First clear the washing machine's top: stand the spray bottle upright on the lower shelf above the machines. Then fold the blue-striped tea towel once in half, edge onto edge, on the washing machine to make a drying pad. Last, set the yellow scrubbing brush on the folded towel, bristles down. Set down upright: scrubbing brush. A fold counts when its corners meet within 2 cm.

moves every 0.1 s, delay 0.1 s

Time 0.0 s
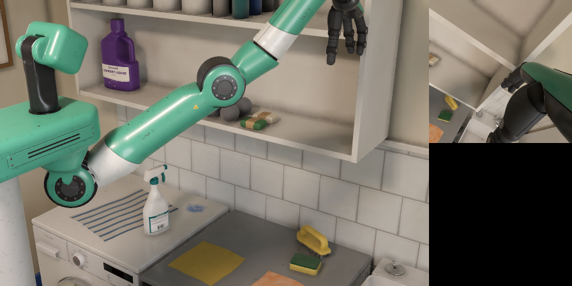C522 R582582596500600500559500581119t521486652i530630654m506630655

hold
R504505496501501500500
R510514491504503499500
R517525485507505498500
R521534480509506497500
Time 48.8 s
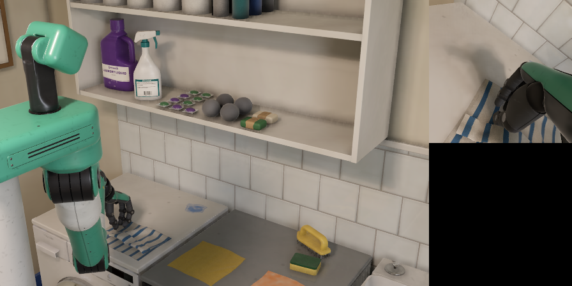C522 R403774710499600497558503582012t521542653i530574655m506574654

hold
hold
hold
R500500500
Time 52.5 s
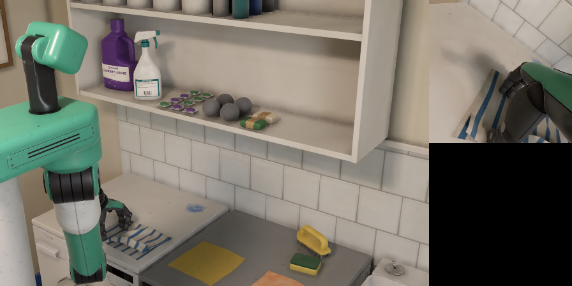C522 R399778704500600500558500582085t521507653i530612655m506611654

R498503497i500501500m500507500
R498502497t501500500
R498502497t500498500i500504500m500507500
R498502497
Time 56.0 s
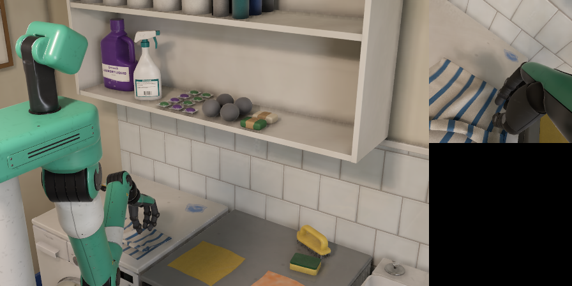C522 R430766690499600498559503581018t522539653i530577655m506577654

R503518498
R501517499
R500515500
R500511500
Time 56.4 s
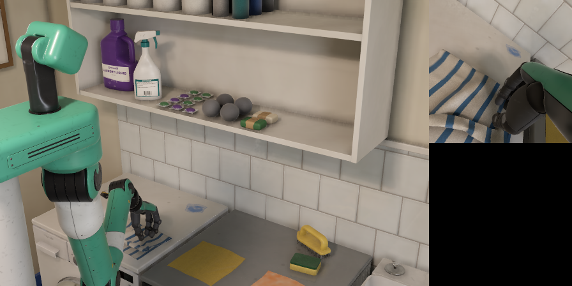C522 R431774690499600497559503581018t522539653i530577655m506577654

hold
hold
hold
R500500500
R500501500
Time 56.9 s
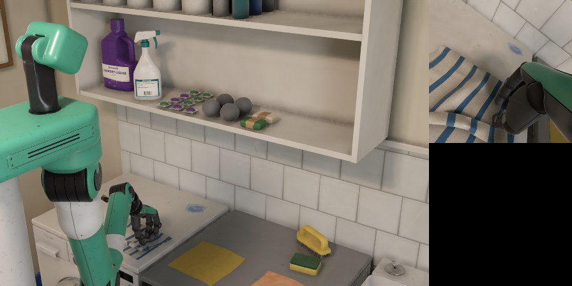C522 R431777690499600498559503581018t522539653i530577655m506577654

R500502500
R500502500
R500502500
R500502500
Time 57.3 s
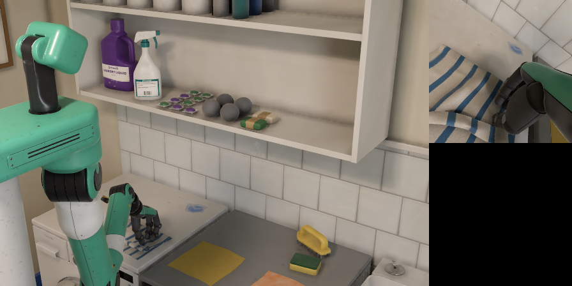C522 R431778690499600498559503581018t522539653i530577655m506577654

R499502499t500497500i500504500m500503500
R498503498
R498502497500500500500t500495500i500507500m500505500
R498502497i500507500m500505500
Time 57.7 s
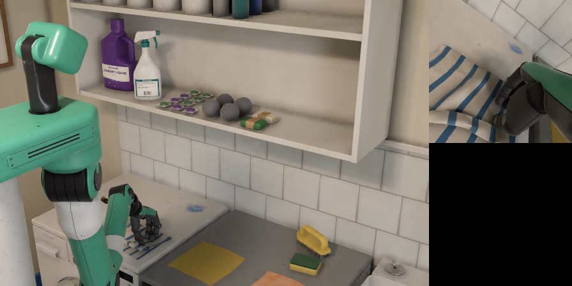C522 R431778690499600498559502581022t521537653i530579654m506579654

R498502497500500500500t500495500i500508500m500506500
R498502497t500496500i500508501m500506501
R498502497t500493500i500509501m500508501
R498502497500500500500t500493500i500509501m500507501
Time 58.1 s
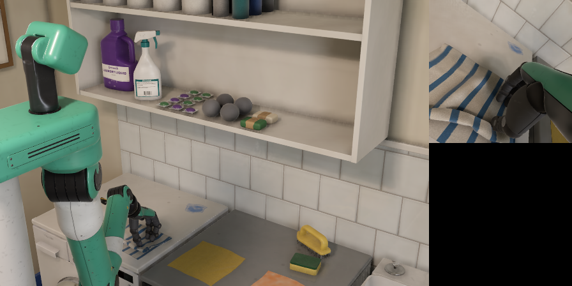C522 R430778688499600499559502581033t521532653i530586654m506586654

R498502497t500493500i500509500m500508500
R498502497t500496500i500507500m500507500
R498502497t500496500i500508500m500508500
R498502497
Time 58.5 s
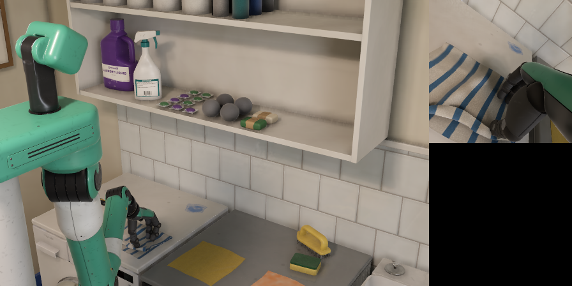C522 R429778687499600499559501581049t521525653i530595654m506594654

R498503497t500495500i500507500m501507500
R498502497i500505501
R498502497t500494501i500506501m500507501
R498502497t500495500
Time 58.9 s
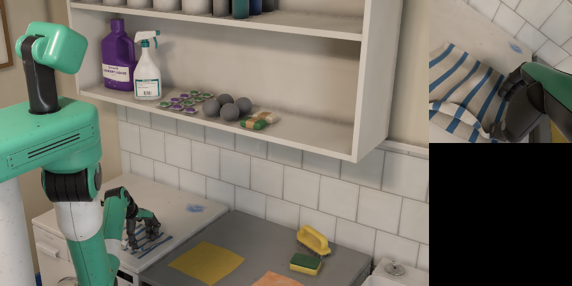C522 R429778686499600499559501581061t521520653i530601655m506601654

R498502497t501494500i500506500m500506501
R498503497
R498503497t500495500i501506499m500505500
R499502497t500496500i501504499
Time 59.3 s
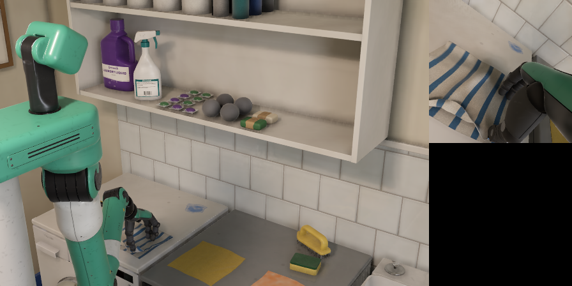C522 R428778685499600500559501581072t522514653i530607655m506606654

R499502497t500493500i500505499m500506500
R498502497500500500500t500493500i499500500
R498502497t500491500i500500501m499506501
R498502497i500499501
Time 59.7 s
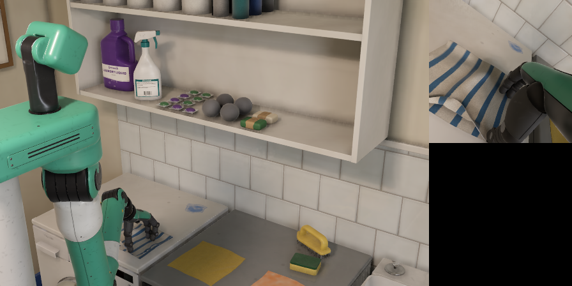C522 R427778684500600500559500581083t521508653i530611654m506611654

R498502497t500492499i500502500m499506500
R498502497t500497500i500502500
R498502497t500498500i500505500m500507500
R498502497
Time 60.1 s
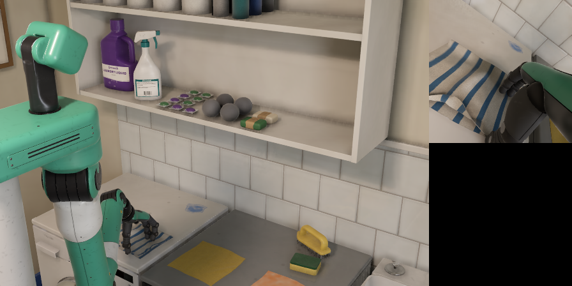C522 R426778683500600500559500581094t521500653i530613655m505617654

R498502497t500497500i500505500m500507500
R498502497i500503500
Rm500503500
Rm500500501
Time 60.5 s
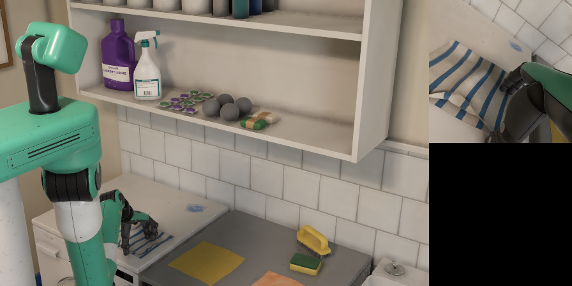C522 R425778682500600500559500581103t521498653i530618655m505623654

R500502499m500499501
Rm500498501
Rm500497501
R500496499t500507500i500495500m500494500
R500485499t500512500i500489500m500489500
R499473501t500513500i500489500m500488500
R498467501t500512500i500489500m500488500
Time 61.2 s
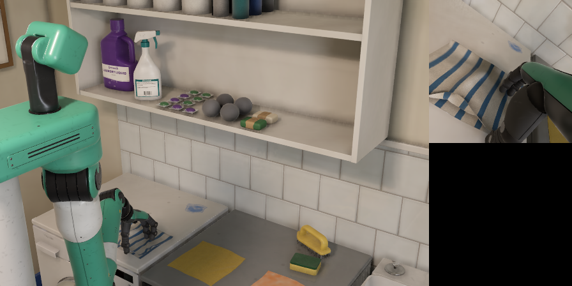C522 R425775681500600500559500581090t521504653i530612655m506616654

R492467503t500511500i500489500m500488500
R485471505t500510500i500488500m500488500
R481477506t500509500i500488500m500488500
R482483506t500509500i500488500m500488500
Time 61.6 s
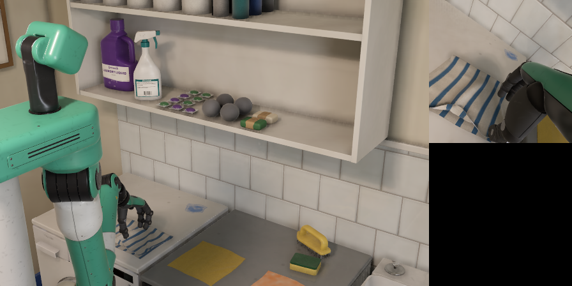C522 R422761683500600500559500581060t521518653i530597655m506600655

R487490504500500499500t500509500i500487500m500488500
R494496502t500509500i500487500m500488500
Rt500509500i500489500m500488500
Rt500510500m500490500
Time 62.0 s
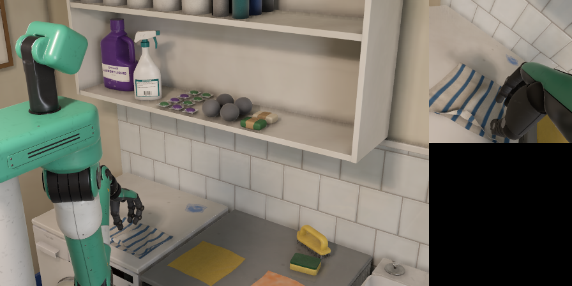C522 R416756684501600500559500581034t521529653i530581655m506585655

Rt500510500
Rt500503499i500496499m500498499
Rt501513496i500489497m500494498
R499503504500500501500t500501500i500499500m500499500
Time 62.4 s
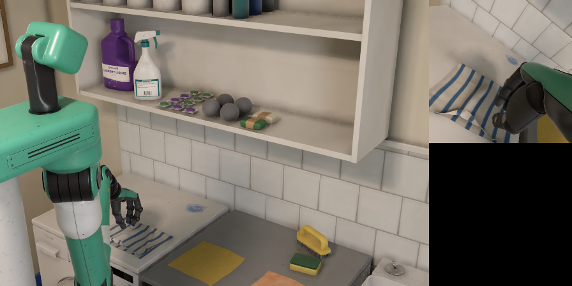C522 R416756684500600500559500581015t521540653i530574655m506575654

R496510512t501509498i500496498m500497499
R494517521499500501500t499495502i500506501m500502501
R491524528t500497501
R491528528499500501500
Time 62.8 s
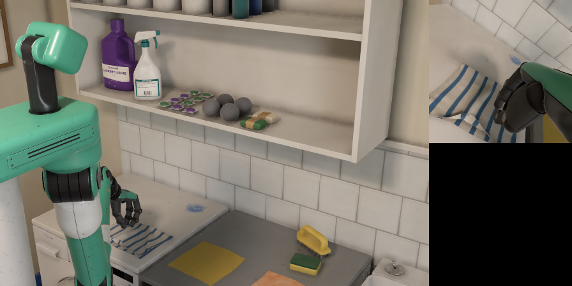C522 R415761689499600499559501581004t522546652i530569653m506572653

R493529522t500499501
R496526513
R498522505
R499514501
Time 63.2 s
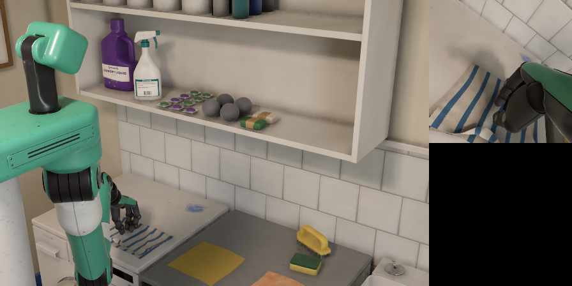C522 R412773699499600497559503581012t521542653i530574654m506574654

hold
R500501499
hold
R500500500
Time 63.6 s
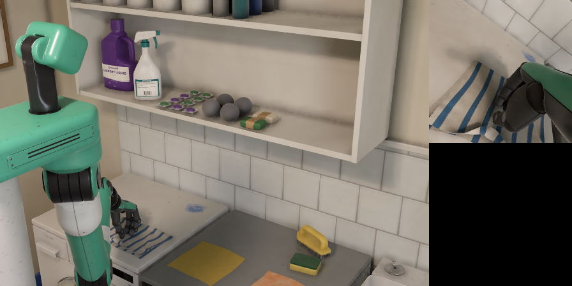C522 R411777699498600498559503581012t522542653i530574654m506574654

hold
R500500500
R500501500
R500502500
hold
R500501500
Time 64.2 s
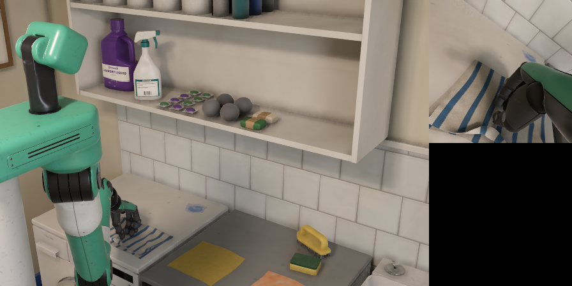C522 R411777699498600498559503581012t522542653i530574654m506574654

R500502500
R500502499t500497500i500503500m500503500
R499502498
R498503497t500495500i500506501m500506500
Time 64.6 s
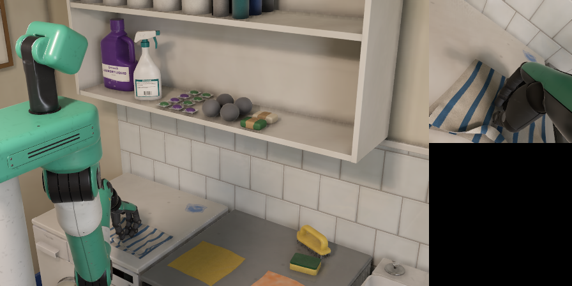C522 R411778699498600498559503581013t521541653i530574654m506574654

R498502497t500495500i500506501m500506501
R498502497t500494500i500508501m500507501
R498503497500500500500t500495500i500508501m500507501
R498502497t500496500i500509501m500507500
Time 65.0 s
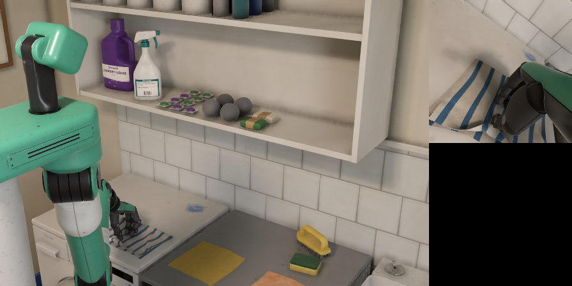C522 R410778698498600498559502581024t521536653i530579654m506580654

R498503497t500497500i500509500m500507500
R499503497t500496500i500509500m500507500
R499502497t500496500i500509500m500506500
R499502497t500494500i500509500m500507500
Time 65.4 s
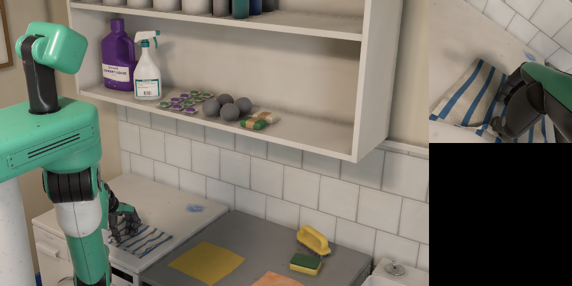C522 R410778697499600499559502581036t521531653i530588654m506588654

R498502497500500499500i500507500m500506500
R498502497t500494500i500507500m500507500
R498502497
R498502497t501491500i500507500m500506500
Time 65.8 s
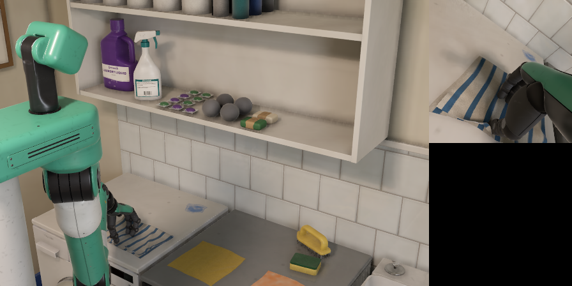C522 R409778696500600499559501581048t521527653i530596654m506595654

R498502497t501491500i500505500
R498502497t501488500i500506500m500506500
R498502497t500489501m500504501
R498502497t500489500i501506500m501506501
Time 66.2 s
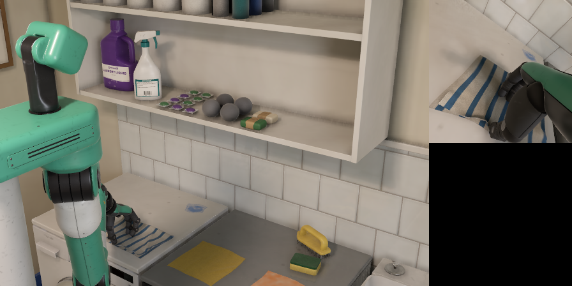C522 R408778695500600499559501581062t522519653i530601654m506601654

R498502497t500498500i501504501
R498503497t500499500i500505501m500506501
R498502497t500501500
hold
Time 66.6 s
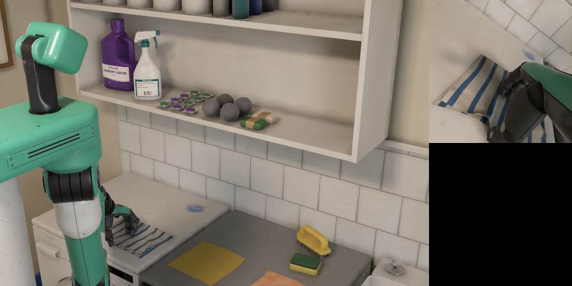C522 R407778693500600500559500581075t522511653i530607655m506606654

Rt500501500i500500499m500501501
Ri500498499
Ri500497500m500499501
R500503499i500497500m500499500
R501497499t500505500i500494500m500495500
R501486499
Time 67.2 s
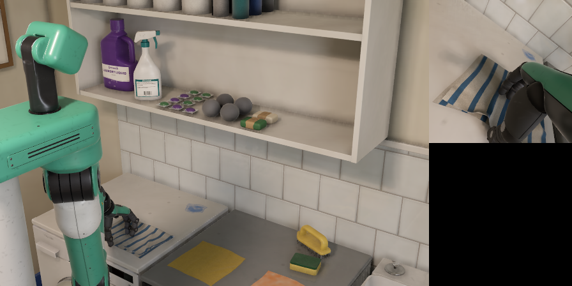C522 R407778693500600500559500581075t522512653i530606654m506607655

R507472498i500495500m500495500
R517462496t500499500i500499500m500499500
R527461494t500507499i500494500m500497499
R536466494500501500500t500501500i500499500m500497500
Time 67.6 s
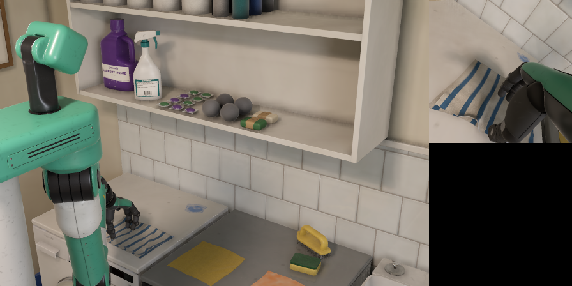C522 R411767692499600499559501581065t522516653i530600654m506602655

R543477494500502499500t500506500i500495500m500497500
R548487493500503499500t500497500i500502500m500499500
R550494493501504498500
R551496494501504498500
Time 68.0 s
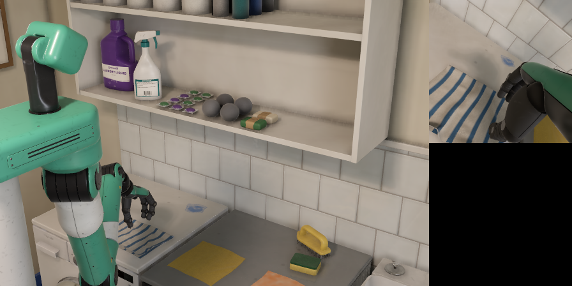C522 R429756689500600500561500579058t522520653i530597654m506599654

R551497494501504498500t500499500
R551497493501504498500
R550496493501503498500
R551496494501504498500
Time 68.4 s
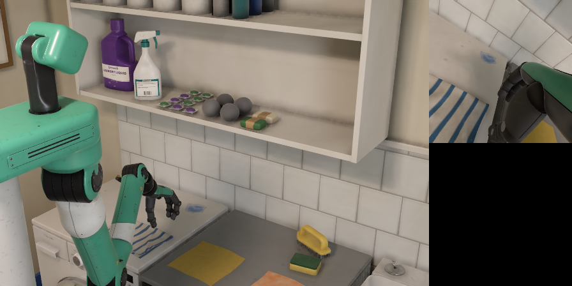C522 R451755687502600502566498575062t522517653i530599654m506599654

R551497494501504498500
R551497493501504498500
R550497493501504498500
R550496494502503498500
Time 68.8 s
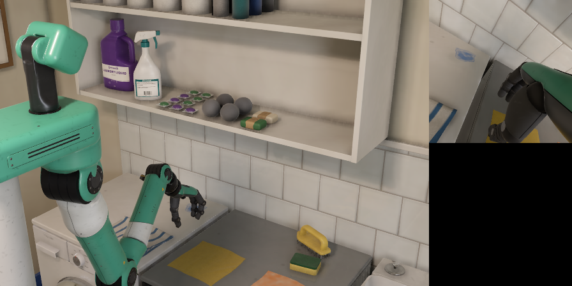C522 R474754685504600503570495572062t522517653i530599654m506599654

R551496493502503498500
R551497493501504498500
R551497493501504498500
R550496494501504498500
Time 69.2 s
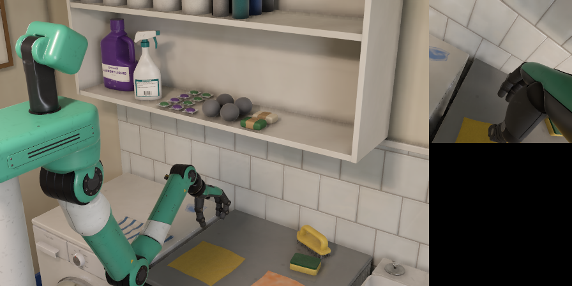C522 R497752682506600504573493568062t522517653i530599654m506599654

R550496493501504498500
R551496493502504498500
R550496493502504498500
R550497494501503498500
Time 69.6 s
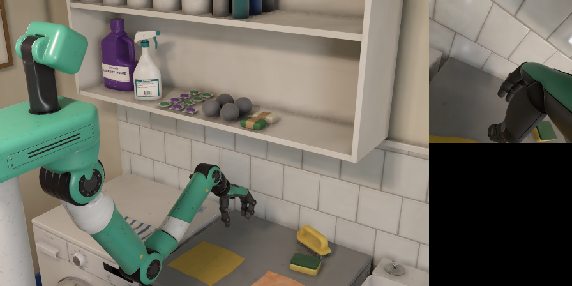C522 R519751680508600506577490563062t522517653i530599654m506599654

R551497494501503498500
R551496494502504498500
R550496494502504498500
R550496494501504498500
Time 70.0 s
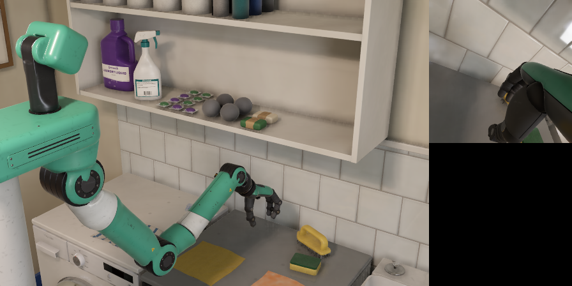C522 R542749678510599507580488559062t522517653i530599654m506599654

R550496494501504498500
R550496494502503497500
R550497494502503497500
R547497494502504498500
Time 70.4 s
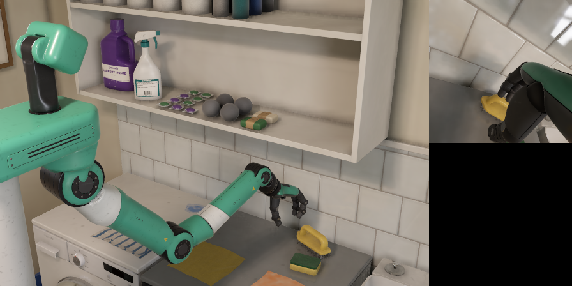C522 R565748675512599507582486555062t522517653i530599654m506599654

R540497495501503498500
R529497496501502498500
R517498499
hold
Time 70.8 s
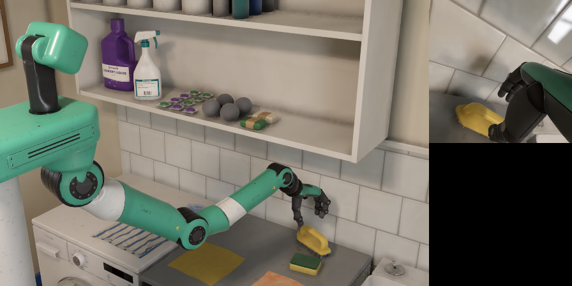C522 R582746673514599508585484551062t522517653i530599654m506599654

hold
hold
hold
R502511501
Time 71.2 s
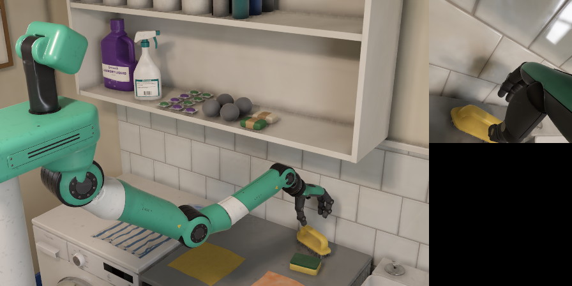C522 R584746673515599509585483551062t522517653i530599654m506599654

R505523502
R505528502
R504526502t500503500i500497500m500497500
R503523502t500505500i500495500m500495500
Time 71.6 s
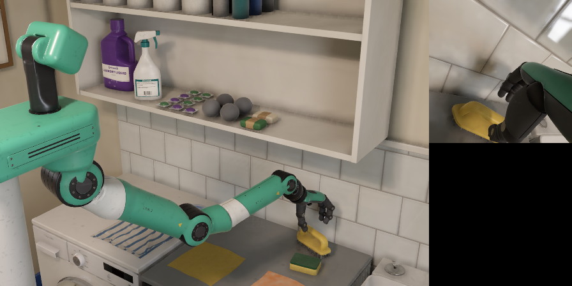C522 R586754674515599509585483551062t522517653i530599654m506599654

R502518501t500505500i500495500
R501510501t500504500i500495500m500495500
Rt500504500i500496500m500495500
Ri500496500
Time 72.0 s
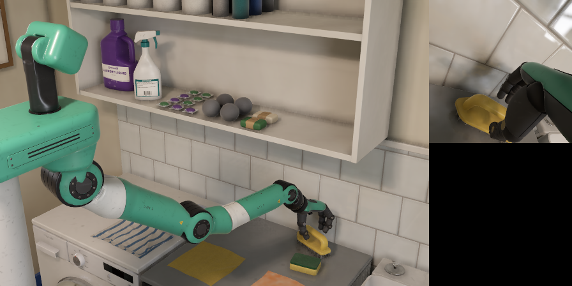C522 R587762675515599509585483551052t522522653i530594654m506594654

Rt500503500i500496500m500496500
Rt499503500i500496500m500495500
Rt499503500i500496500
Rt500504500i500496500m500495500
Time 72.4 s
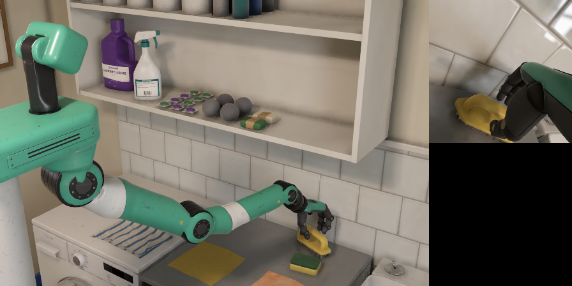C522 R587762675515598509584483551042t522525653i530589654m506588654

Rt500504500i500496500m500496500
Rt500504500i500496500m500495500
Rt500504500i500496500m500495500
Rt500504500i500496500m500495500
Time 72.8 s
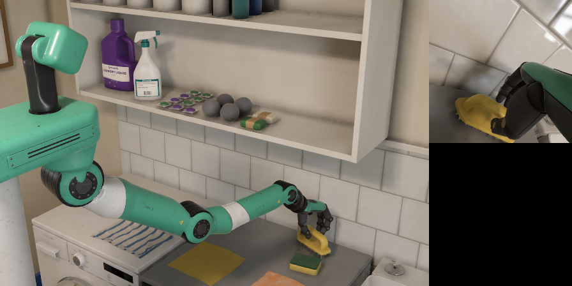C522 R587762675515598509584483551033t521530653i530583654m506582654

Rt500504500i500496500m500495500
Rt500504500i500496500m500495500
Rt500499500i500496500m500501500
Ri500496500m500501500
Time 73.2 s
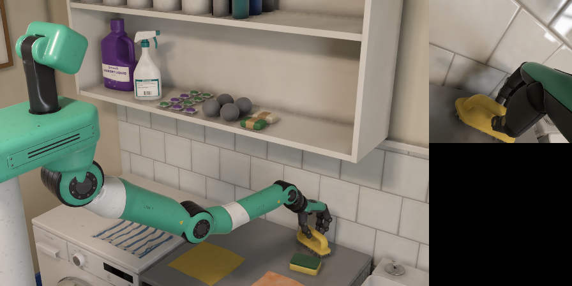C522 R587762675515598509584483551024t522533653i530579654m506577655

Rt500504499i500499499m500498499
Rt501510498i500498499m500496499
Rt501514497i500495498m500495498
Ri500493498
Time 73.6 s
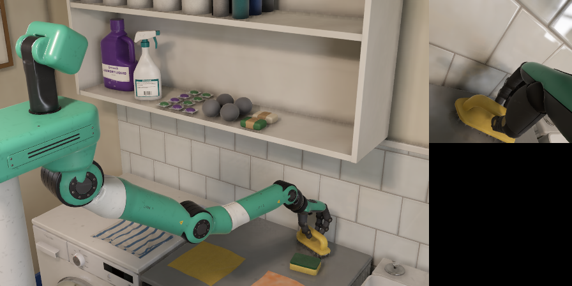C522 R587762675515598509585483551023t522534653i530577654m506577654

Rm500495498
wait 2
R499488500
R497476500
R488468502500499500500
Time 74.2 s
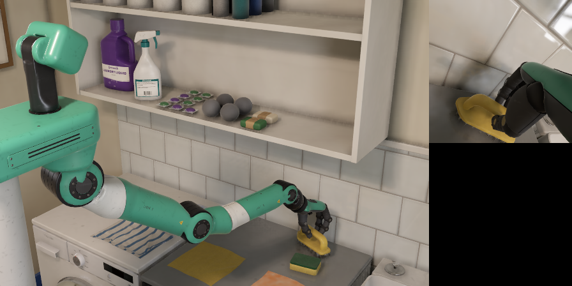C522 R586761675515598509585483551022t522535653i530577654m506576654

R476469505500498500500
R463480507500497500500
R454491508500497501500
R449498509499497501500
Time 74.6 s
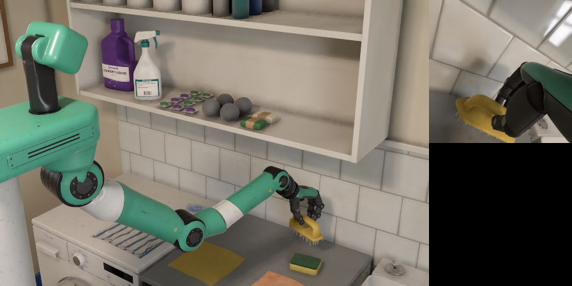C522 R577749676515598510583482553022t522535653i530577654m506576654

R448499509499497501500
R448500509500496501500
R448500509500496501500
R448500509499496501500
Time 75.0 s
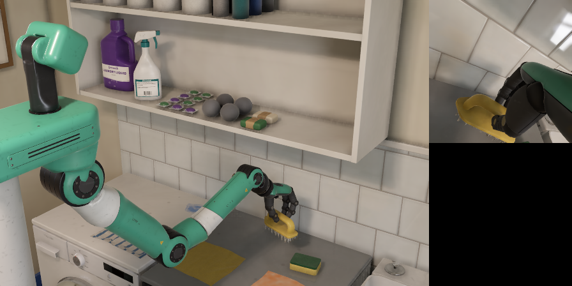C522 R554748680515598511580482557022t522535653i530577654m506576654

R448500509499496501500
R448500509500497501500
R449500509500497501500
R449500509499496501500
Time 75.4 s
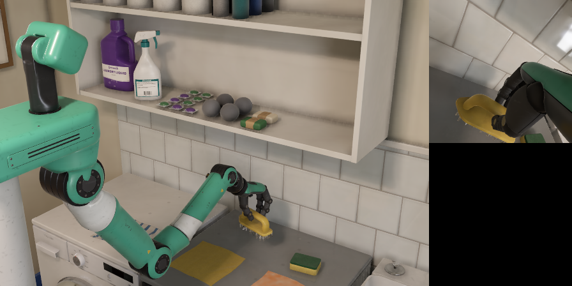C522 R531748683514598511577482561022t522535653i530577654m506576654

R448499510499496500500
R448499510500496500500
R448500509500496501500
R448500509499497501500
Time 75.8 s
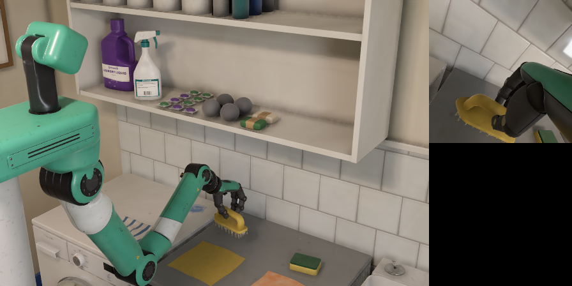C522 R509748687514598512573482565022t522535653i530577654m506576654

R448500509499496501500
R449500509500496501500
R449499509500496501500
R449499509500497501500
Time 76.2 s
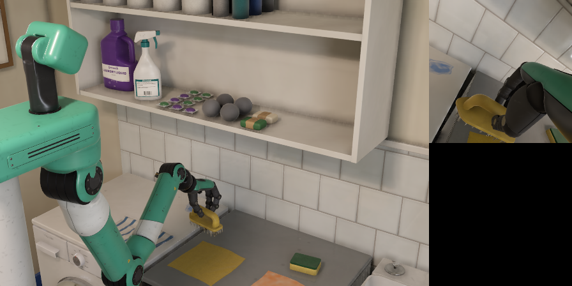C522 R486748690513598512570482569022t522535653i530577654m506576654

R448499509500497501500
R448499509500496500500
R449499509499496500500
R449499509499496501500
